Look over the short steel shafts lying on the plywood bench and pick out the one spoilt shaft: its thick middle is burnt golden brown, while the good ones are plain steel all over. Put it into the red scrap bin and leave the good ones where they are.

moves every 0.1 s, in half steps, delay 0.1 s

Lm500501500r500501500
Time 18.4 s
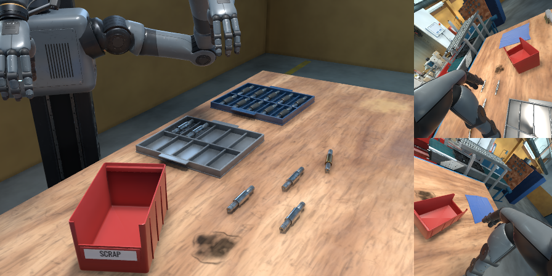C526 R403576481500600500520500402096t517487622i529606624m506607625r482607621e311550505 L508572544500600500480500598096t517513622i529394623m506393625r482393621e495595622

R488500498 L508506501500498500500t500495502i499506501m500506500r501506500e497498509
R471500495500502500500 L524516500500494500500t500489502i499511501m500512500r501512500e494494523
R452500492500506500500 L546530497500488500500i499511501m500512500r501512500e492496528
R437502488500508500500 L568544493500480500500t500489500i499512500m500512500r501512500
R437500486500508500500 L583552489500474500500t500490500i499512500m500512500r501512500
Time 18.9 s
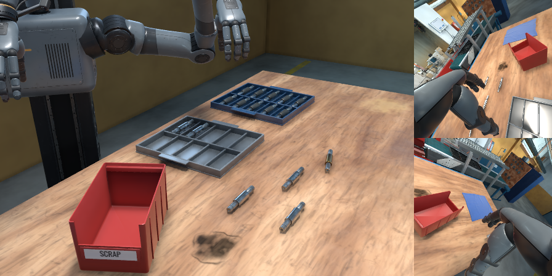C526 R396576479500600500517500401096t517487622i529606623m506607625r482607621e306551506 L515577544500600500474500596081t517503624i528405625m506405625r483405621e494594626

R443500487500506500500 L589556486500468498500t500490500i499511500m500512500r501512500
R456500493500504500500 L591556487500464498500t500488500i500505500m500511500r501510500
R471500497 L590556492500462498500i500505500m500505500r500505500
R484498499 L588556492500460498500t500497500i500504500m500503500r500503500
L584558490500460498500t500498500
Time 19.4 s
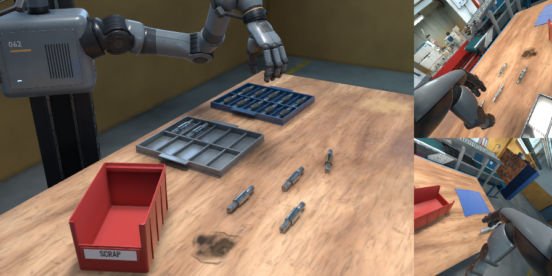C526 R383576477501600500513500401096t517487622i529606623m506607625r482607621e294552509 L539592540499600501445499584052t517487624i527418625m506419625r484419621e493595627

L581560489500462498500t500495500i500503500m500503500
L581562487498462498500t500499500i500501500m500501500
L581562489498460498500t500496500i500503500m500502500
R500500500 L582562491500460498500t500501500i500499500m500499500
L584568490500462498500i500499500
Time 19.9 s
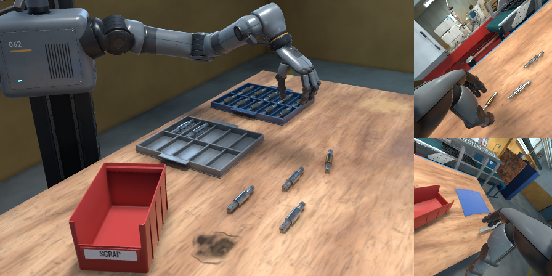C526 R383576477500600500513500401096t517487622i529606623m506607625r482607621e293552510 L561609538499600501419499558046t517485624i526422625m506422625r484420621e495593623

L585572486500464498500
L579574485499468496500
L569574489499474496500
L551566490498482498500
L535556490
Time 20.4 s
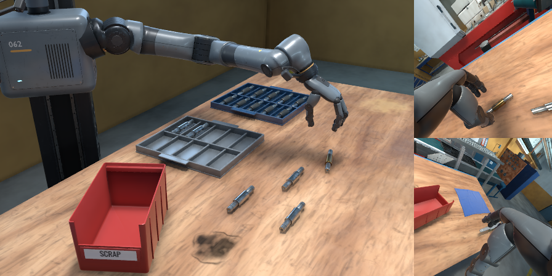C526 R383576477500600500513500401096t517487622i529606623m506607625r482607621e293552510 L582628535499600501406499533048t517485624i527420625m506420625r484420621e498592611

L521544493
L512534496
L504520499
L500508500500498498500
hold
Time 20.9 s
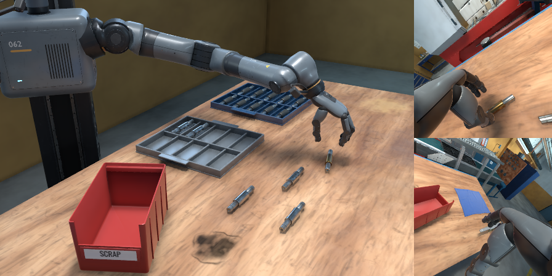C526 R383576477500600500513500401096t517487622i529606623m506607625r482607621e293552510 L586638534499600500405499531048t517485624i527420625m506420625r484420621e498596605

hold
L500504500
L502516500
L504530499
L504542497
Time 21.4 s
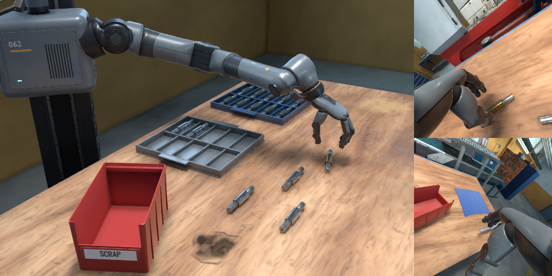C526 R383576477500600500513500401096t517487622i529606623m506607625r482607621e293552510 L587640534500600500405500530048t517485624i527420625m506420625r484420621e498597605

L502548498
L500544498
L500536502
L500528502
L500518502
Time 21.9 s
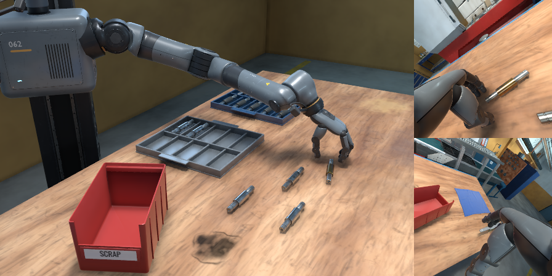C526 R383576477500600500513500401096t517487622i529606623m506607625r482607621e293552510 L587651533500600500405500530048t517485624i527420625m506420625r484420621e496601602

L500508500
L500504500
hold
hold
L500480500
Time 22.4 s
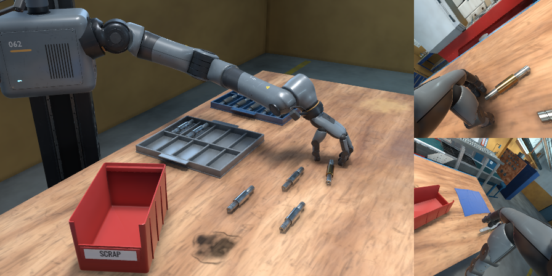C526 R383576477500600500513500401096t517487622i529606623m506607625r482607621e293552510 L587653533500600500405500530048t517485624i527420625m506420625r484420621e496603602

L500458498
L496436487
L491430469
L489456445
L489494431
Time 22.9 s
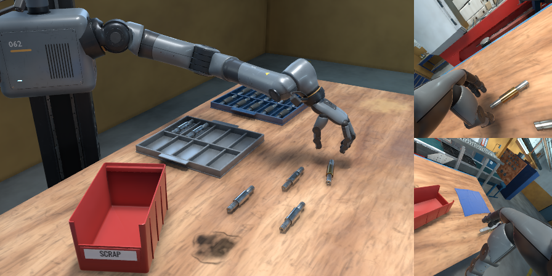C526 R383576477500600500513500401096t517487622i529606623m506607625r482607621e293552510 L586640529500600500405500530048t517485624i527420625m506420625r484420621e497599601

L492526438
L496546460
L499550482
L499544496
L498532502
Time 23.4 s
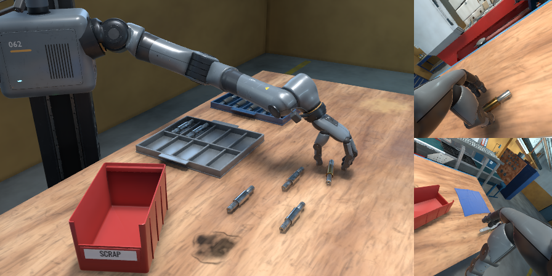C526 R383576477500600500513500401096t517487622i529606623m506607625r482607621e293552510 L585649517500600500405500530048t517485624i527420625m506420625r484420621e496601588

L496520503
L498510500
hold
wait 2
Lt500495500i500505500m500505500r500505500
hold
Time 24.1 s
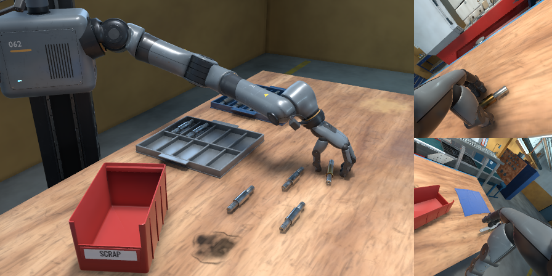C526 R383576477500600500513500401096t517487622i529606623m506607625r482607621e293552510 L584653517500600500405500530048t517485624i527420625m506420625r484420621e495603588

Lt500495500i500505500m500505500r500505500
Lt500495500i499505500m500505500r500505500
Lt500496500i499505500m500505500r500505500
Lt500496500i499505500m500505500r500505500
Lt500495500i499506500m500505500r500505500
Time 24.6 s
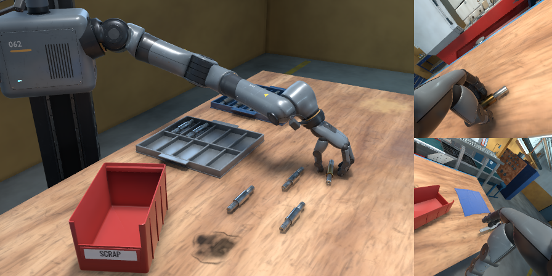C526 R383576477500600500513500401096t517487622i529606623m506607625r482607621e293552510 L584653517500600500405500530034t517479624i526428625m506428625r485428621e495603588

Lt500495500i499506500m500505500r500505500
Lt500495500i499506500m500505500r500505500
Lt500495500i499506500m500505500r500505500
Lt500495500i499506500m500505500r500505500
Lt500495500i499506500m500505500r500505500
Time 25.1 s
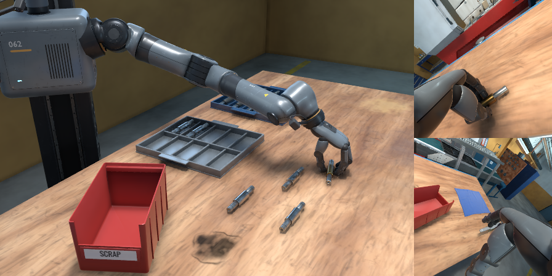C526 R383576477500600500513500401096t517487622i529606623m506607625r482607621e293552510 L584653517500600500405500530020t517472624i525436625m506435625r486435621e495603588

Lt500499500i500501500m500505500r500505500
Lt501488496i499507497m500503498r501506500
Lt502477492i499513495m500505497
Lt503468487i499518493m500507496
Lr500505498
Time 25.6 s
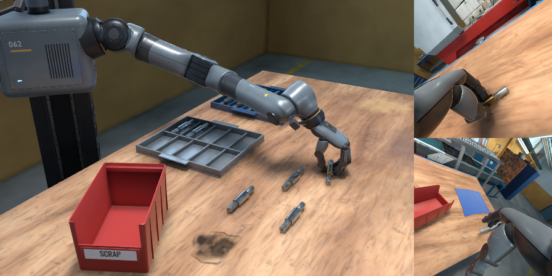C526 R383576477500600500513500401096t517487622i529606623m506607625r482607621e293552510 L584653517500600500405500530015t517470624i525439625m506439624r486442621e495603588

Lm500508497r500506498
hold
R500500500 Li499518493
hold
L500494500
L498482498
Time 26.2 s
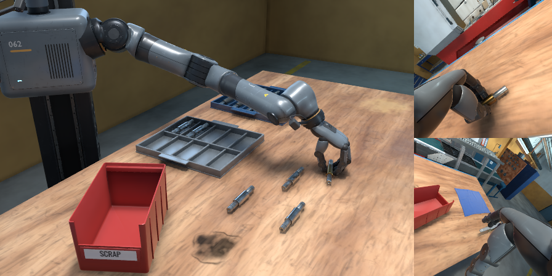C526 R383576477500600500513500401096t517487622i529606623m506607625r482607621e293552510 L584653517500600500405500530014t517469624i525439625m506439625r487443622e495603588

L495462497
L493442495e510476511
L482428491e510474515
L467422483500504500500e509476519
L447430472500506500500e507482521
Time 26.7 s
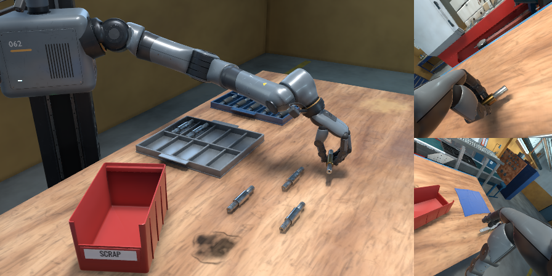C526 R383576477500600500513500401096t517487622i529606623m506607625r482607621e293552510 L582642516500600500405500530014t517469624i525439625m506439625r487443622e497599590

L427442463500508500500
L414458457500510502500
L407468454500512502500
L403476451500512502500
L401478449500512500500
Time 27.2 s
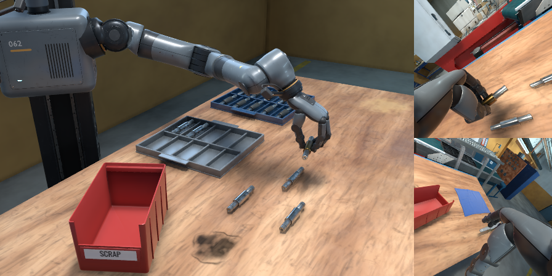C526 R383576477500600500513500401096t517487622i529606623m506607625r482607621e293552510 L563628506500600500408500538014t517469624i525439625m506439625r487443621e498598595

L399480450500514500500
L399480450500516502500
L401478451500516502500e498500478
L403478453500514502500e498498474
L405478453500514502500
